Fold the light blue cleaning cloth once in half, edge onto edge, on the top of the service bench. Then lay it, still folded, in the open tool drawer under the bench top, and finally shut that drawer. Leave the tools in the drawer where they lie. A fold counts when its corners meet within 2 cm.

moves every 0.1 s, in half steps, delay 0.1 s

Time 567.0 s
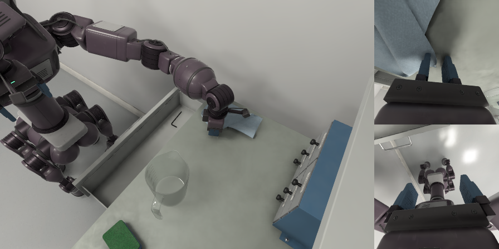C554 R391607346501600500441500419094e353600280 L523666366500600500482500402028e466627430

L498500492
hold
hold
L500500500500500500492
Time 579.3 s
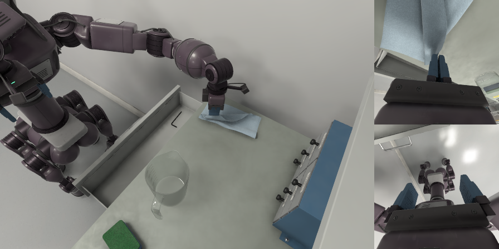C554 R391607346501600500441500419094e353600280 L523652384500599485499485401002e469627456

L500514576500480504500
L502528571504480504500
L500534558508482503500
L500534549512486501500
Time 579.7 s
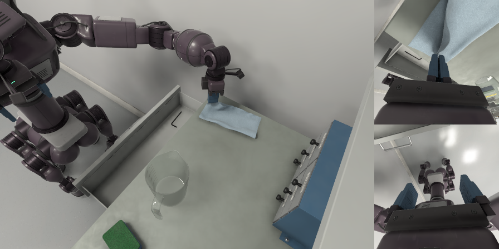C554 R391607346501600500441500419094e353601280 L523656398499599486513486402002e468629470

L501534538514490502500
L501532529514492502500
L501526520513494500500
L499520516511496499500
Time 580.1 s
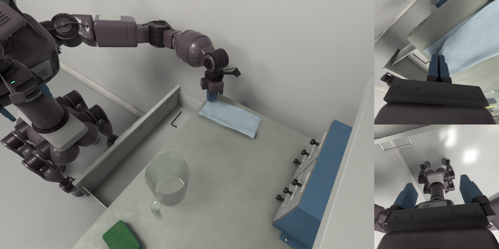C554 R391607346501600500441500419094e353600280 L523663405499600496520496402002e468631473

L499512507506498499500
L499504503
hold
hold
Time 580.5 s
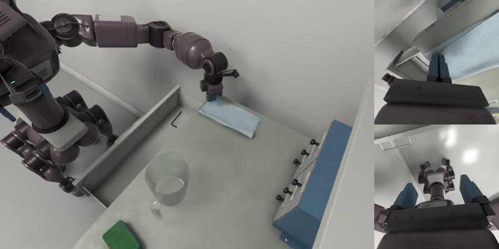C554 R391607346501600500441500419094e353600280 L523665407500600500521500402002e467631473

L500500500500500500510
L500500500500500500508
hold
hold
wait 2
